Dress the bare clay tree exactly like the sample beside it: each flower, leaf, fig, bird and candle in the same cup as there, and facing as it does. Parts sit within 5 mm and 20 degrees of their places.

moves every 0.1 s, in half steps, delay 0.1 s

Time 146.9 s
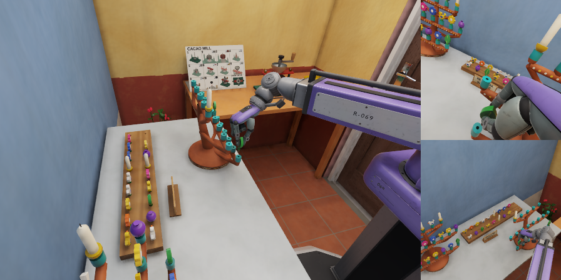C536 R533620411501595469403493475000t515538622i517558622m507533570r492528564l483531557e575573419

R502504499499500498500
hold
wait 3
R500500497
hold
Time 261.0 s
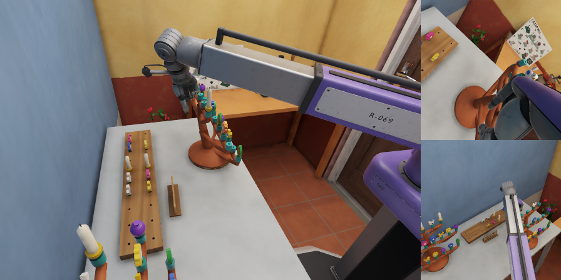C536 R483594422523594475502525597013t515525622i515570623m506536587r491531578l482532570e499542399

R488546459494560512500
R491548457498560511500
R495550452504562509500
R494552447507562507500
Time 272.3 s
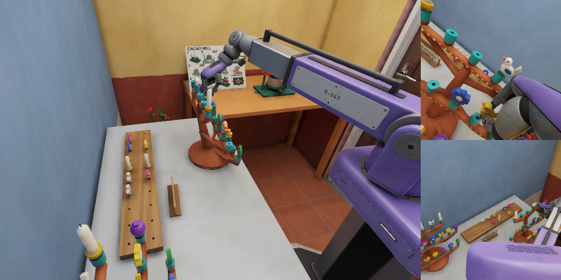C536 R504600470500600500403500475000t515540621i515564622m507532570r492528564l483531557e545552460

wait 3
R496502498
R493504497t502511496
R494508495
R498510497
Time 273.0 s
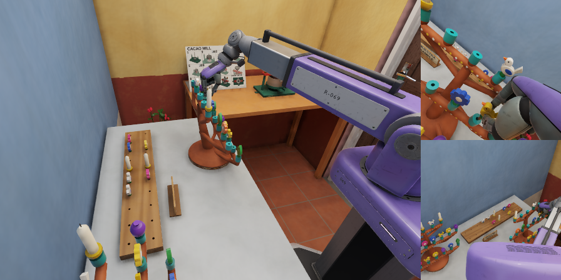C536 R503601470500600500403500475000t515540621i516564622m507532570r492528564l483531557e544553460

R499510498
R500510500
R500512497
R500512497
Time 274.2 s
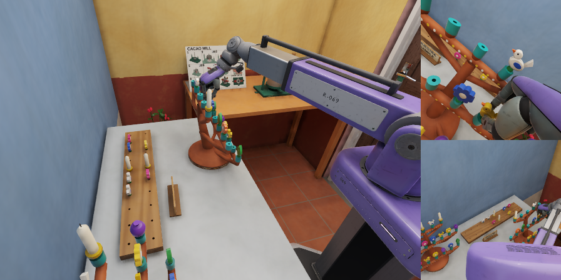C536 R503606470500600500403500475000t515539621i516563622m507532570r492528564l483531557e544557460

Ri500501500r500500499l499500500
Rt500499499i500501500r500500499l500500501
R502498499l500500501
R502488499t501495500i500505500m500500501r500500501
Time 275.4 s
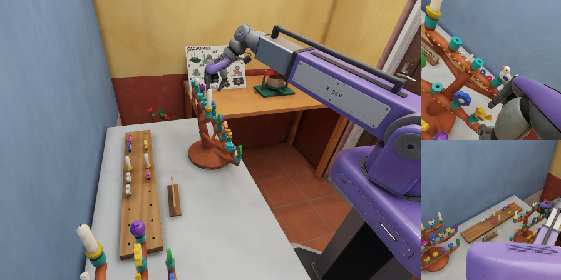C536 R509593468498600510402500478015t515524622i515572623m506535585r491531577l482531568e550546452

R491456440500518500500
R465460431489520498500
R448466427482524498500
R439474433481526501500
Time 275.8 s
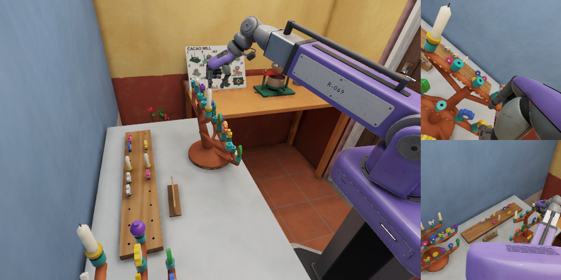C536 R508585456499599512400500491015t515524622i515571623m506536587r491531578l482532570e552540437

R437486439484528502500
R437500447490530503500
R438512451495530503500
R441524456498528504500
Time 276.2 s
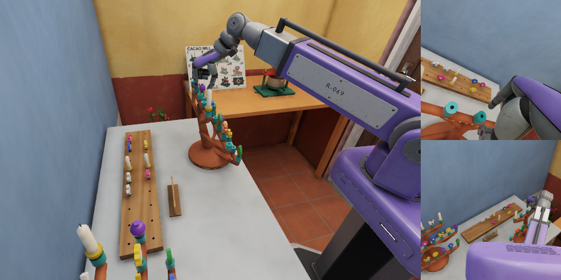C536 R495582443499600501401499512015t515524622i515571623m506536587r491531578l482532570e541537426

R442530458500528503500
R441534456501526502500
R440536454501526502500
R440540454501524502500
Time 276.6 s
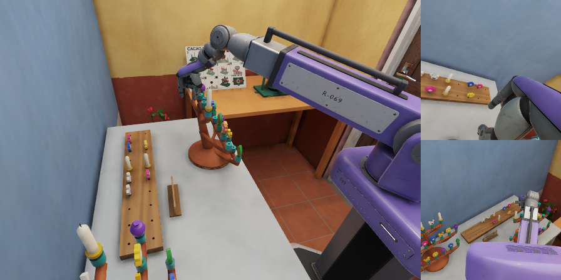C536 R482587434498600501405498531015t515524622i515571623m506536587r491531578l482532570e531542414

R440544454501526502500
R437548457501526502500
R432552457501526502500
R432564460501526502500
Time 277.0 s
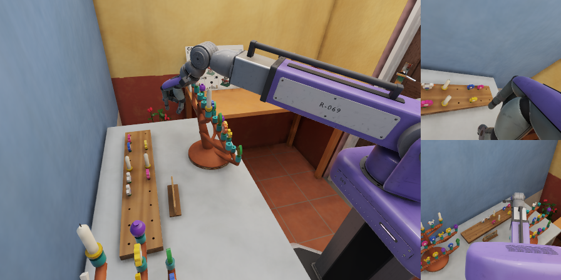C536 R470597425498600501413498548015t515524622i515571623m506536587r491531578l482532570e519550403

R433576465501526502500
R436582472500524503500
R440582482500520503500
R447580488501516502500
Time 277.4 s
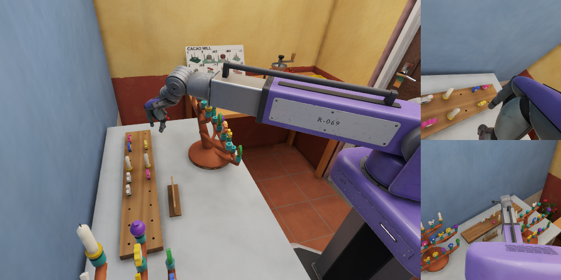C536 R455612418498600502423497564015t515524622i515571623m506536587r491531578l482532570e504563394

R457576494501512502500
R468566496
R478554496
R488540497500500500500
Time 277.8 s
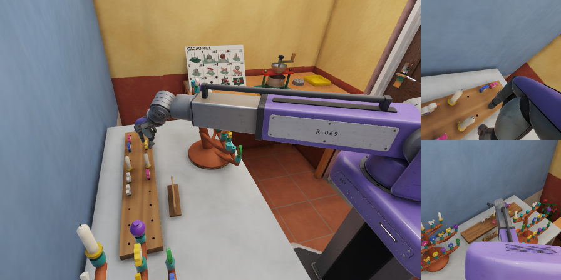C536 R445629416497600502429496570015t515524622i515571623m506536587r491531578l482532570e492579391

R494526499
R500512500
R500502500
hold
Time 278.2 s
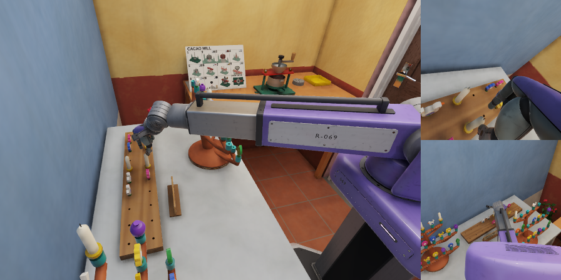C536 R443635416497600502429496570015t515524622i515571623m506536587r491531578l482532570e491582391

hold
hold
R503512500
R503524500
R503520500
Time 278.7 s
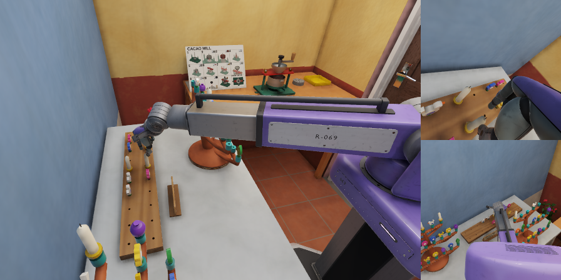C536 R443637416497600502429496570015t515524622i515571623m506536587r491531578l482532570e491584391

hold
hold
hold
R503520500t500504500i501493500
R504540499t500506500i501491499
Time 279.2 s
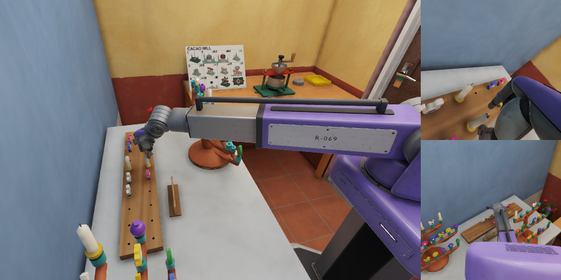C536 R443638416497600502429496570014t515524622i515571623m506536587r491531578l482532570e491586391

R502546499
R502540499t500505500
R500530500t500505500
R500520500t500505500i500501500
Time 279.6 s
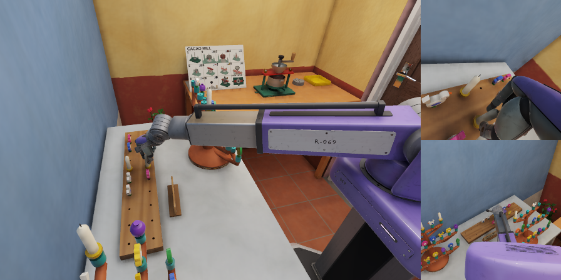C536 R444647416497600502429496570004t515530622i516563622m506536587r491531578l482532570e491592391

R503510500t500505500i500501500
R503502500t500505499
Rt500505499i500501500
R500498500t500503499i500503501
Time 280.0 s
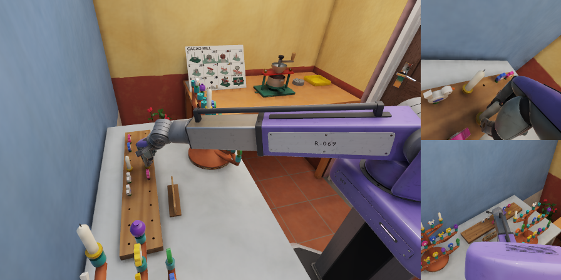C536 R444650416497600502429496570000t515535622i516564622m506536587r491531578l482532570e491595391

Rt501506498i501497500m500499497r500499497l501500498
Rm500498496r500499496l502499496
Rt501507497i500495499m500498496r500499496
Rt501505498i500498499m500498496r500499496l501499496
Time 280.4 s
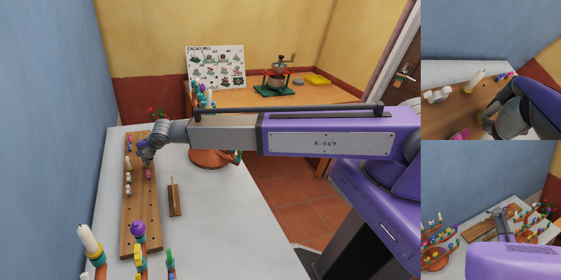C536 R444650416497600502429496570000t515537622i516564623m506535584r492530575l483532567e491595391

Rt501508498i500495499m501498496r500499496l501499496
Rm501499496r500499496
Rm500499496r500499496l501500497
Rm500499496r500499496
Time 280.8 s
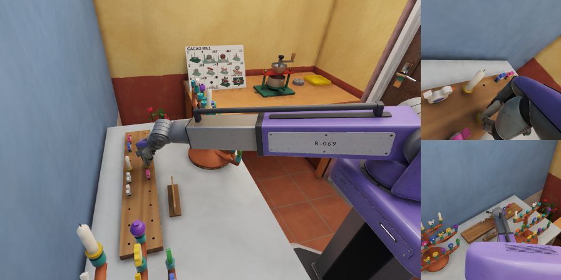C536 R444650416497600502429496570000t515538622i516564622m507534580r492529572l483530563e491595391

Rm500499496
R501494502m500499496r500500497
R503486500
R503476500t501509497i501494499m500500498
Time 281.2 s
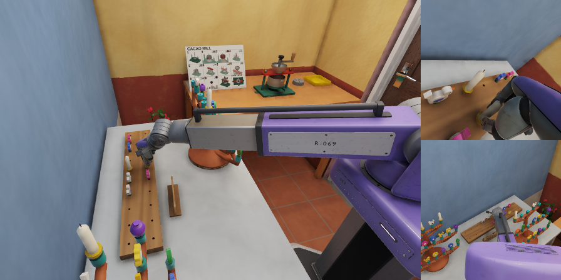C536 R444650416497600502429496570000t515538622i515564622m507533576r492528569l483531560e491595391

R503468500r500500497l500500499
R505458504t500508497m500500499
R510442507i501493499m500500499
R518428512
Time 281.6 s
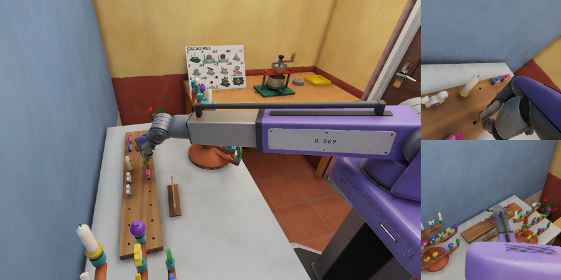C536 R444642416497600503429496570000t515539622i516565623m507533574r492529567l483531559e492587391

R523412515t501506498r500501498
R526402519t501507498i501494499l501500501
R525394521t502509497i501493499
R527392530t502511496i501492499m500500499r499500497l501500500
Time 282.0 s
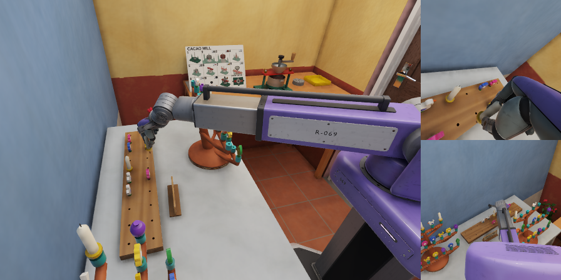C536 R448626419497600502429496570000t514538622i516564622m507533573r492529566l483531559e496575393

R530392542499502498500t502512495i501490498m500500498l501500499
R537404555t501514494i501489497m500500498
R545416569t502515494i502488497m500500498
R550428577t502515494i502486497r500500498
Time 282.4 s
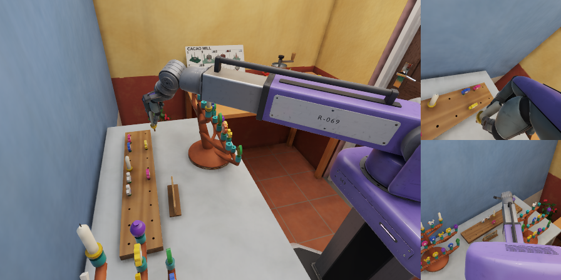C536 R454605427498600502429497571000t515539622i516564622m507533572r492529565l483531557e501557400

R551438582
R549442585
R547440589i502487497
R547438587499502498500
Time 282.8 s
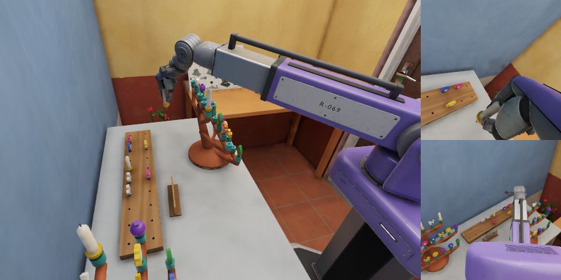C536 R465591444498600502429497571000t515539622i516563622m507533570r492529564l483531557e510545414

R547436587
R548440584
R550450577
R551460564
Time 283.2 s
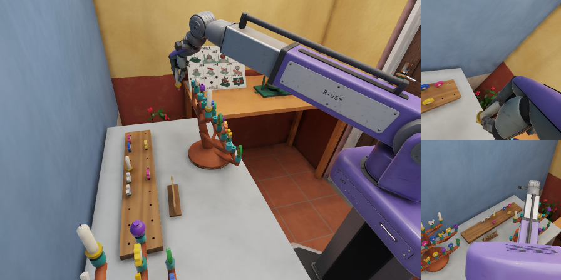C536 R474579462498600501430498571000t515539622i516563622m507533570r492529564l483531557e517534429

R552468552
R544482535
R531500519
R517508510
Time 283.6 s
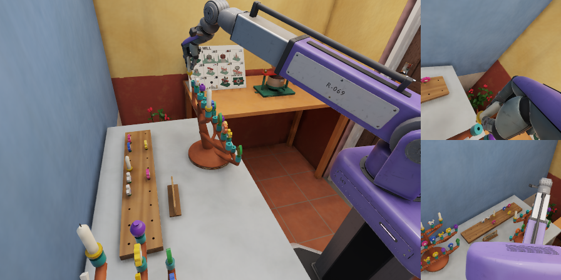C536 R485572473498600501430498571000t515539622i516563622m507533570r492529564l483531557e526529439

R505506504
Rt502516493m500500499
hold
hold
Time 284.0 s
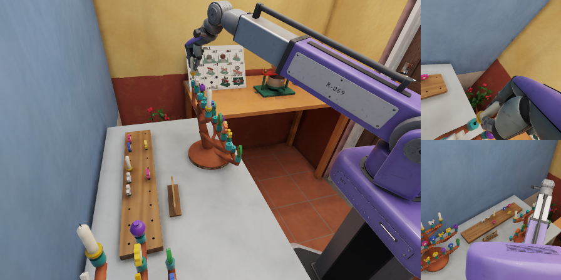C536 R487574475498600501430498571000t515539622i516563622m507533570r492529564l483531557e527530440

R504500499497500500500
R506504501494500502500
R507506503491500504500
R506508501
R503510500
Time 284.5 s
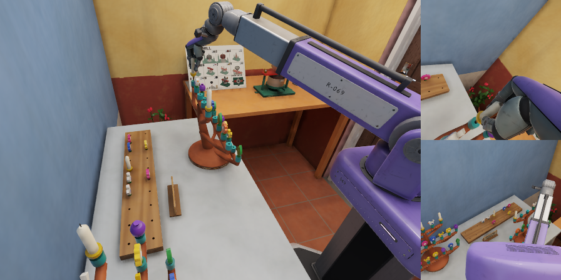C536 R488575475497600497430500571000t515539622i516563622m507533570r492529564l483531557e529531442

R502510499
R502510499
R502510499
R502510499
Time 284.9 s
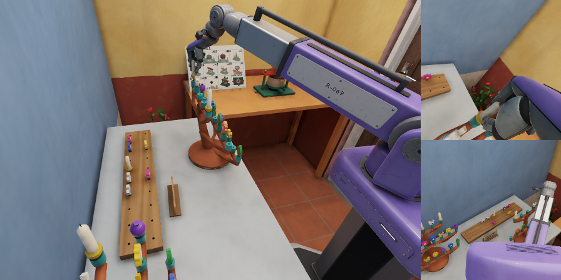C536 R488577475497600496430500571000t515539622i516563622m507533570r492529564l483531557e529533442

R500510497
hold
R502502499
hold
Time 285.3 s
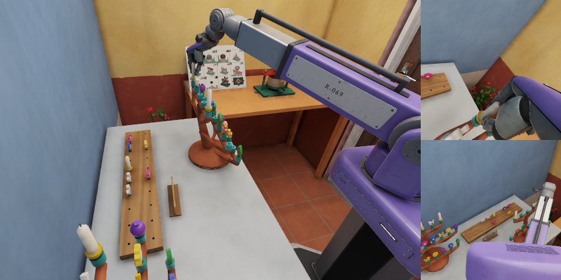C536 R488579475497600496430500571000t515539622i516563622m507533570r492529564l483531557e529535442

hold
R500498497
hold
hold
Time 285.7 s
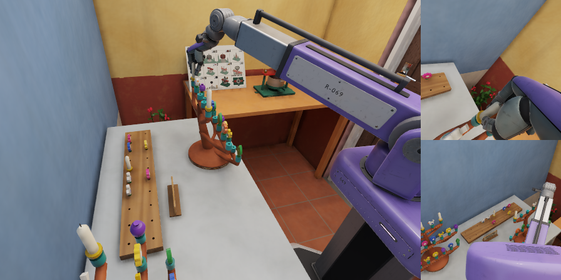C536 R488579475497600496430500571000t515539622i516563622m507533570r492529564l483531557e529535442

hold
R502498496
hold
hold
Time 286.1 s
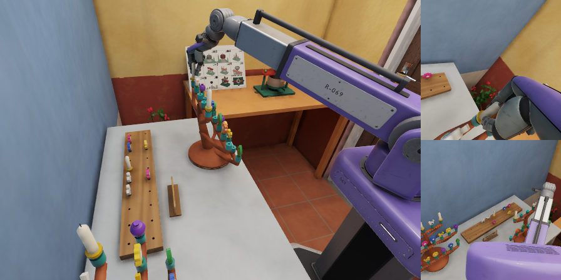C536 R488579475497600496430500571000t515539622i516563622m507533570r492529564l483531557e529535442

hold
R502500499t501510496i501493498r500500499l500501500
Rt500502500i500499500r500500499l500501500
Rt500499500i500501500r499500500l500499500
Rr500500501l500499500
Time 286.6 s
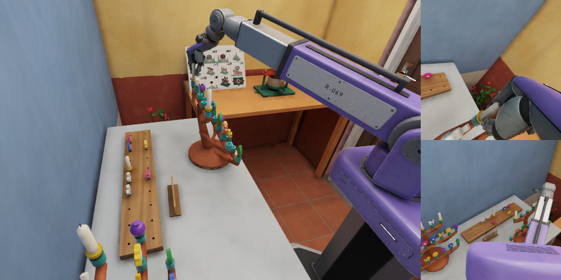C536 R488580475497600496430500571000t514537623i516564622m507533570r492529564l483531557e529535442

Rt500500499i500501500r500500501
Rt500499499i500501500r500500499
R500486497t500496499i499504500r500500499
R500470497t500490500i499508500m500502505r500500503l500501504
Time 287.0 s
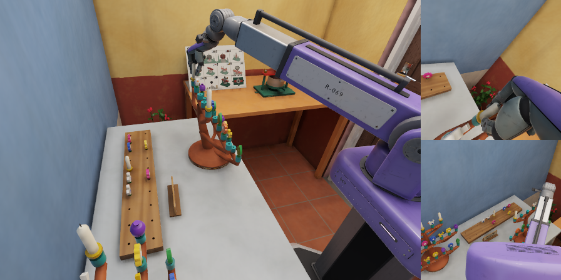C536 R488579475497600496430500571000t514536622i516565623m507533570r492529565l482530557e529535442

R498452501t501489500m500501510l500500505
R497446502i500504500m500500510r499502509l500501509
R487460495i500500501m499502509l500501505
R474484481502496499500i500498500r499501504l501500506
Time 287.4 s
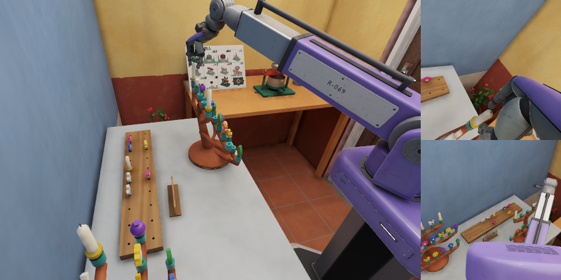C536 R487570475497600496430500571013t515525622i515572623m507534580r492530572l482531564e529528442

R454512464507490495500i500498500m500502504r500501503l500500505
R437532449511486492500m500501503r500501503
R426546438515482490500r500501503
R422550433515478490500m500501502l500501502
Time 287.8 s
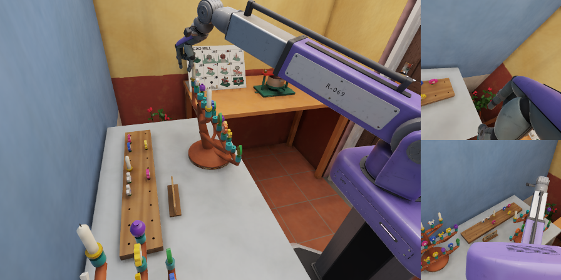C536 R477574467501600502425500566014t515525622i515571623m506536585r491531577l482531569e520529437

R422554433517476490500
R422556436517476490500m500500501
R421558431519476492500l501501501
R419556428519476492500
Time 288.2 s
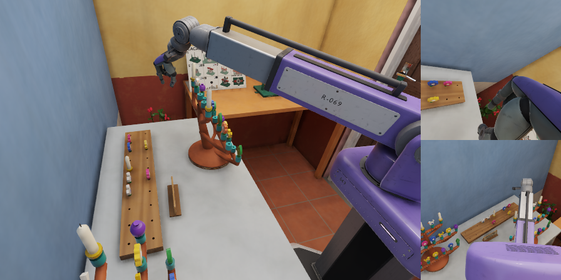C536 R460585454508599514415499552014t515524622i515570623m506536587r491532578l482532570e505538424

R422556428521474492500
R425558433521474492500
R429564442523474494500
R431572451522472496500
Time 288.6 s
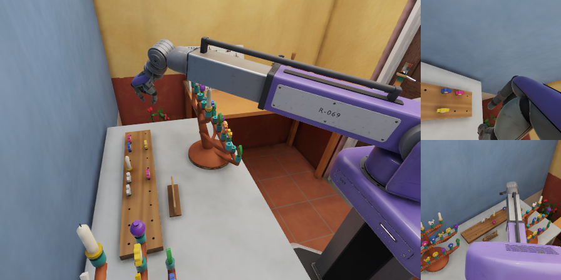C536 R444598441510595531407499536014t515524622i515570623m506536587r491532579l482532570e491550410

R435584468522472496500
R442592488520476498500
R450600506519480499500
R456600517516482501500
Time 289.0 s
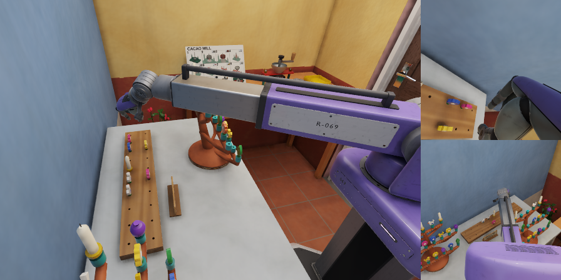C536 R430616436506588547402498518014t515524622i515570623m506536587r491532579l482532570e480567403

R460594519513484501500
R463584517508488501500
R472572513
R480560510501498502500
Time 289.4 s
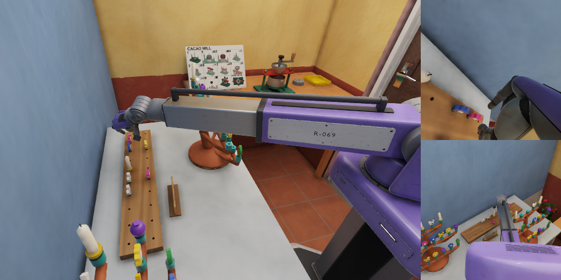C536 R421635440502584554400497508014t515524622i515570623m506536587r491532579l482532570e473585405

R488544504
R494528502
R500514500
hold
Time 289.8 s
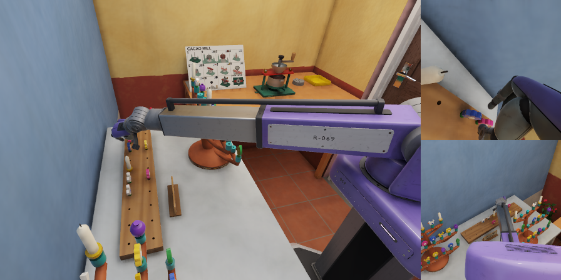C536 R419643441501584555400497508014t515524622i515570623m506536587r491532579l482532570e469595406

hold
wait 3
R502496503
hold
hold
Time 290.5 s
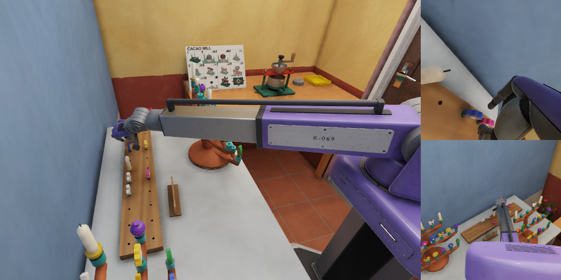C536 R419644441501584554400496508014t515524622i515570623m506536587r491532579l482532570e470595407

hold
R504510499t500503501i500496500
R504524499t500504500i500494499
R504530499t500505500
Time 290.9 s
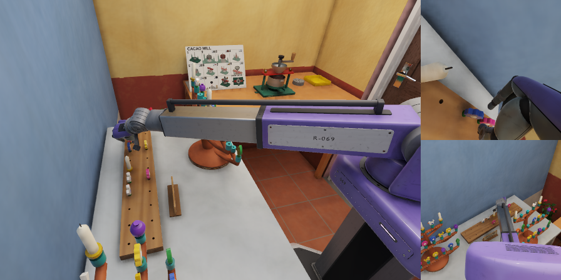C536 R419645441501584554400497508012t515526622i515568623m506536587r491532579l482532570e470596407

R503528498t500505500i501497500
R503524498t500504500i500501500
R502516499t500504500i500501500
Rt500505500i500498500
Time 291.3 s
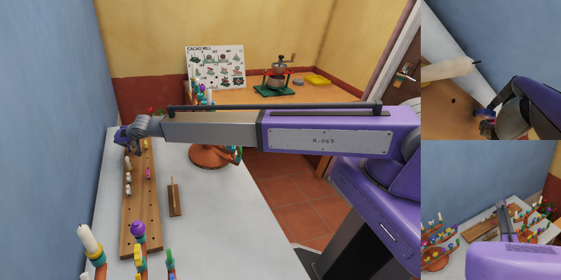C536 R419651441501584554400496508004t515531622i516565623m506536587r491532579l482532570e470601406

hold
Rt500504500i500499500
Rt499504500i500498500
Rt499504500i500496499
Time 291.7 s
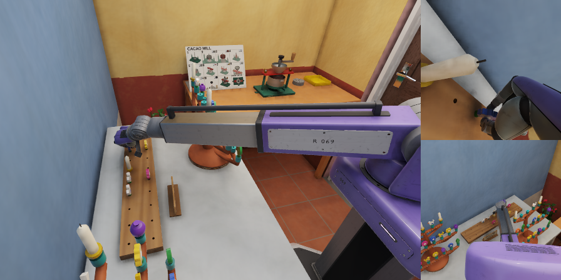C536 R419652441501584554400496508000t516536622i516564622m506536587r491532579l482532570e470602406

Rt500504500i501495499
Rt500501499i500501500
Rt501506497i501497499m500500499r500499498l500500499
Rt501511495i501490498m500498496r500499496l501499497
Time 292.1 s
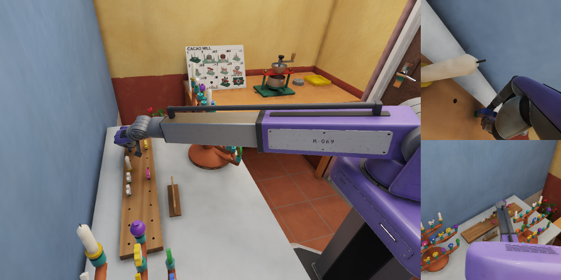C536 R419652441501584554400496508000t515539622i516562622m506536587r491532578l482532570e470602406

Rt501514494i502485496m500498496l502499496
Rm500498496r500499496l502499496
Rt501513495m500498496r500499496l502499496
Rm500498496r500499496l501499496
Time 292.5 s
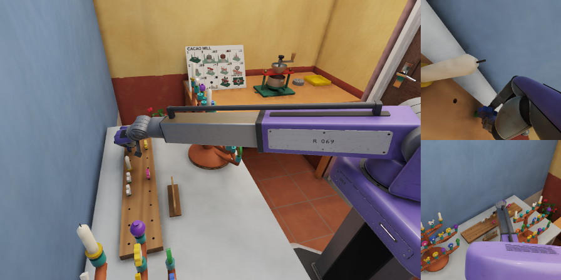C536 R419652441501584554400496508000t515540621i516560622m506535584r492530574l483531565e470602406

R502494499m500498496r500499496l501499496
R502484499m501499496r500499496
R502474499m501499496r500499496l500500498
R502466499m500499496r500499496l500501498
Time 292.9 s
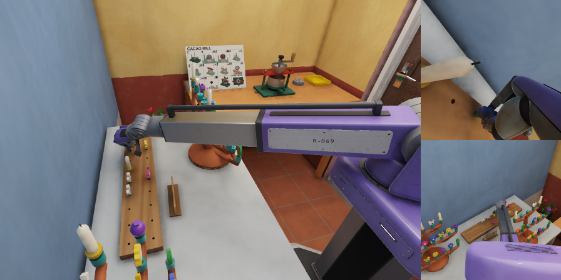C536 R419650441501584554400496508000t515540621i516560622m507534580r492529570l484529561e470601406

R508458497m500499496r500499496
R517446493m500499496r500500496l500501498
R532434487m500499496r500500496
R549422482500498500500m500499496
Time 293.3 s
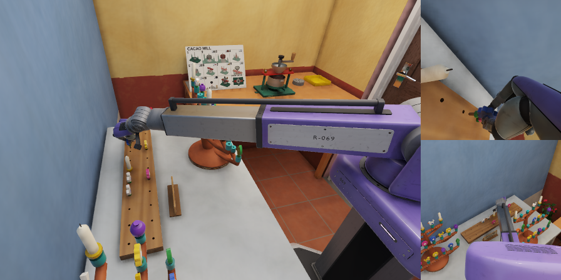C536 R421641440501584554400496508000t515540621i516560622m507533576r492528566l483531558e471594406

R560414477500496500500m500499496r500500497
R563408472500494500500
R562406470m500500497
R562406470500496500500
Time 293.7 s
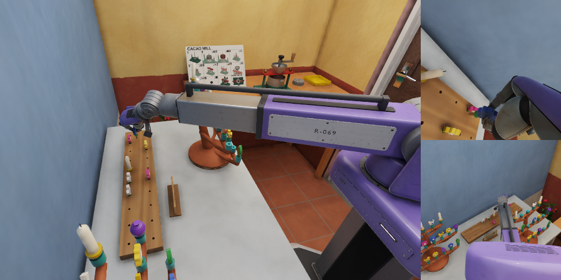C536 R433623435499584555400496504000t515540621i516560622m507532572r492528565l483531557e483579401

R566406475500494500500
R574408484500494500500
R583410492500494500500
R587418501500494500500
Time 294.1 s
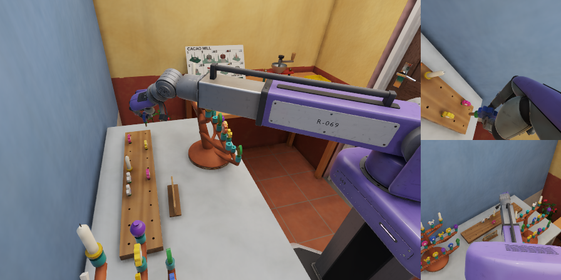C536 R447604430496584555400495500000t515540621i516560622m507532570r492528564l483531557e498563397

R588426513500494500500
R591428524500494500500
R592432532500494500500
R592436535500494500500
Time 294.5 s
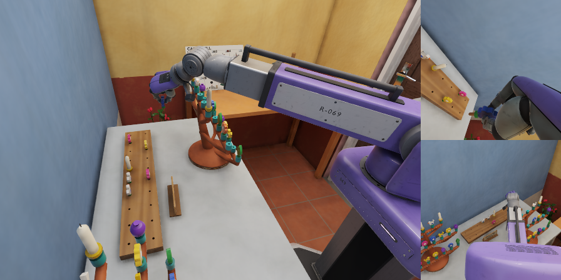C536 R465589432493584554400495496000t515540621i516560622m507532570r492528564l483531557e517551398

R590442536500494500500
R590446539500494500500
R588450540499494498500
R581456541499494498500
